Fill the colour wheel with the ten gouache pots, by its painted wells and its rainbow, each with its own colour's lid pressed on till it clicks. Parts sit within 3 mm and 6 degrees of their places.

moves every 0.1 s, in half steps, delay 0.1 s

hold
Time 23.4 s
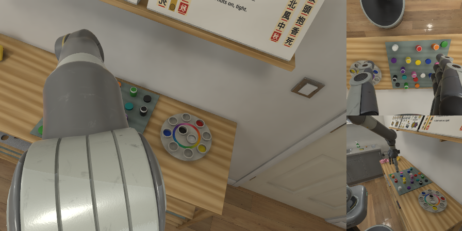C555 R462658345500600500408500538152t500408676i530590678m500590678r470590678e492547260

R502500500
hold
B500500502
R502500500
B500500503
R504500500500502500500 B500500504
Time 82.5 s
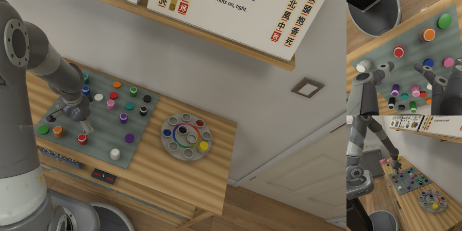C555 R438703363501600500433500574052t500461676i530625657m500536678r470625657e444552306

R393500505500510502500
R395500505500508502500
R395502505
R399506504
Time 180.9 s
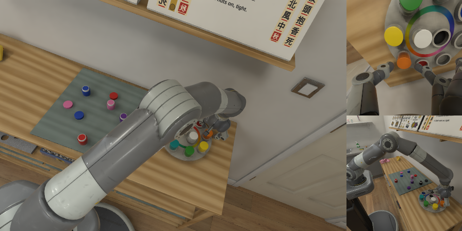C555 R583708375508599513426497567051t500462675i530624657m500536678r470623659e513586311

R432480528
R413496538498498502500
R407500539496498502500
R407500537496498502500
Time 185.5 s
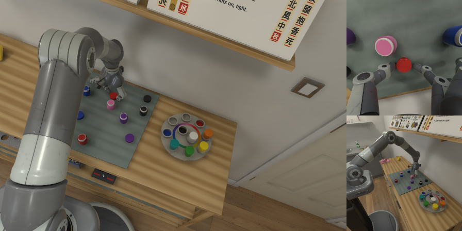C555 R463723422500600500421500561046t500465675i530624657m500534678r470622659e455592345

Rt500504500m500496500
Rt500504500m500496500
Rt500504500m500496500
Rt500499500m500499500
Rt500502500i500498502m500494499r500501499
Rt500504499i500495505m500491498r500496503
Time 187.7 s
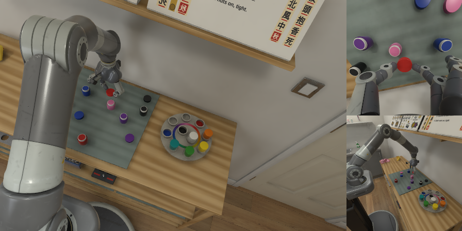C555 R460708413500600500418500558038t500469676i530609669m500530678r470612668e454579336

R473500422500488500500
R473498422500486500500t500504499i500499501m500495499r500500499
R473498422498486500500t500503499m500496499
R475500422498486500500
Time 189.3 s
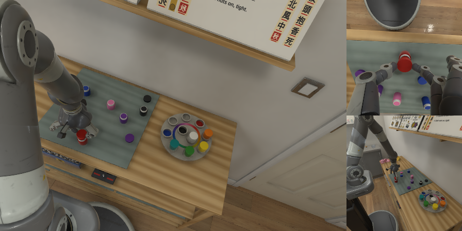C555 R441709356501600500405500530038t500470675i530610668m500530678r470610668e448553308

R500508498
hold
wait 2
R500502500
R500506502
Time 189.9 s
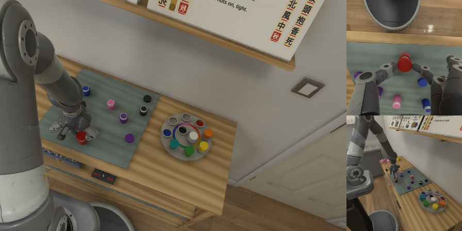C555 R441710355500600500405500530038t500470675i530610668m500530678r470610668e447554309

R500508502
R500508500
R500508500
R500508500
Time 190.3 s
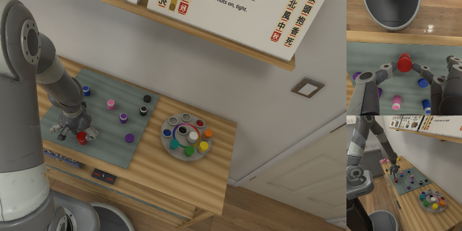C555 R441712356500600500405500530038t500470675i530610668m500530678r470610668e447555310

R500506500
R500506498
R500506498
R500506500
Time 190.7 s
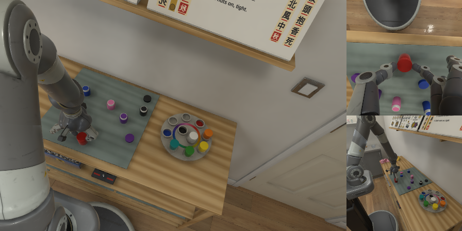C555 R441713355500600500405500530038t500470675i530610668m500530678r470610668e447556311

hold
R500504500
hold
R500504500t500504499i500498501m500495499r500499501
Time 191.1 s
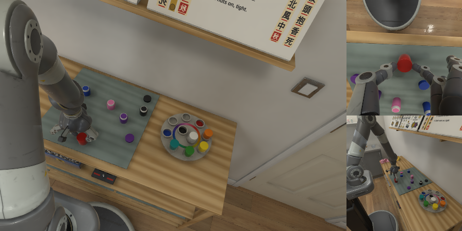C555 R441714355500600500405500530038t500470675i530610668m500530678r470610668e447556312

Ri500496502m500494499r500497502
Rt500505499i500494504m500493499r500494504
Ri500493504m500492498r500492504
Rt500506499i500493504r500492505
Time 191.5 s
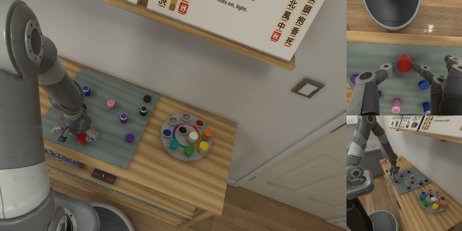C555 R441714355501600500405500530037t500470675i530606670m500530678r470606670e447556312

Rt500508498m500488497r500495503
Rt500515496i500499500m500477493r500499500
Rt500523492i500499500m500466487r500499500
R500506500i500498501m500465486r500498501
R502508498t500524491i500496502r500497502
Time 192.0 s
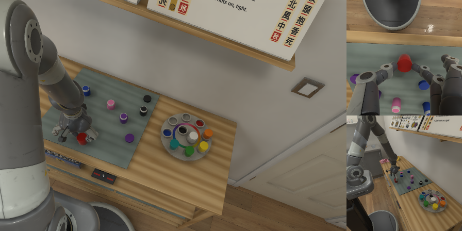C555 R441714356501600500405501530035t500471675i530600673m500529677r470600673e447556312

R500508498r500496502
R500510498t500523492i500496502
R500514498
R500514498
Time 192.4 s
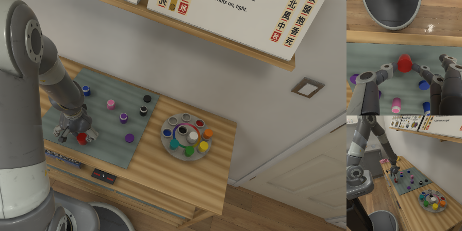C555 R441715356501600500405500530035t500471675i530596675m500529677r470596676e447556313

R500514498m500465486r500499501
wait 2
R500510498
R500506498
R500504498
R500502498
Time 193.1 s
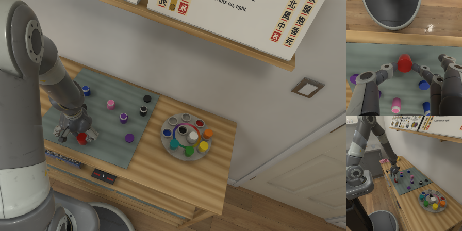C555 R441715356501600500405500530035t500471675i530595676m500529677r470595676e447556313

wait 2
Rt500517495m500473491
Rt500506499m500490498
Rt500499500m500501500
Rt500498500m500502500
Rt500497500m500503500
Rt500497500
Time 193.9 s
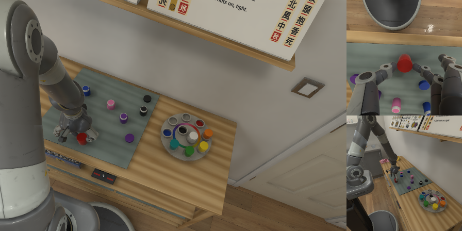C555 R441715355501600500405500530040t500469675i530595676m500532678r470595677e447556312

Rm500502500
Rt500497500i500502499m500501500r500502499
Ri500514492r500515491
Rt500497500i500517491r500520488
R500502500i500521487m500501500r500520487
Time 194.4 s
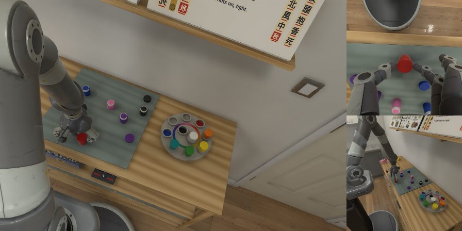C555 R441715355500600500405500530045t500466675i530598674m500534678r470598675e447557313

R500504500i500517489r500514490
R500504500i500512491r500510492
Ri500507494r500507494
Rr500505496
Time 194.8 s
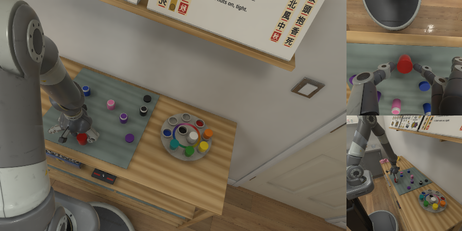C555 R441715355500600500405500530047t500464675i530621660m500534678r470619661e447557313

hold
hold
Rt500504500m500496500
hold
Rt500504500m500496500
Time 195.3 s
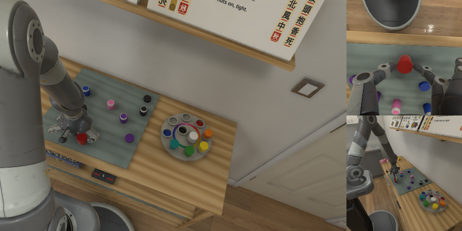C555 R441716355500600500405500530047t500464675i530624657m500534678r470625657e447557313

Rt500504500m500496500
Rt500504500m500496500
Rt500501500
Rt500506498i500496504m500489497r500495504
Rt500511497i500493506m500482494r500493506
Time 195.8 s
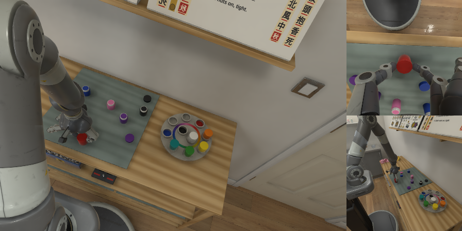C555 R441715355500600500405500530039t500468676i530624657m500530678r470624657e447557313

Rt500513496i500493506m500480493r500492506
Rt500514496i500492506m500480493r500492506
Ri500492506m500481494r500492506
Ri500492506r500492505
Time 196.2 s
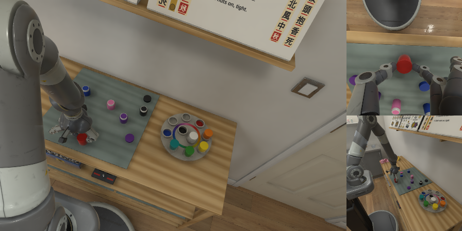C555 R441716355500600500405500530036t500469675i530616664m500528677r470615664e447557313

Ri500492505r500492505
Ri500492505r500492505
R500498500i500492505m500480494r500492505
R500496500i500492504r500492504
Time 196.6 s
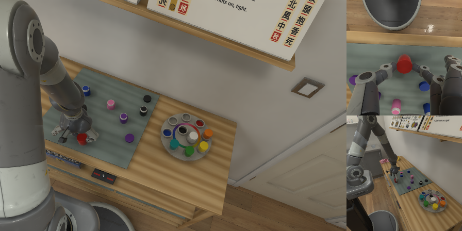C555 R441716355500600500405500530036t500469675i530606671m500528677r470606671e447557313

R500494500r500491504
R500490500
R500486500i500496502r500496502
R500482500
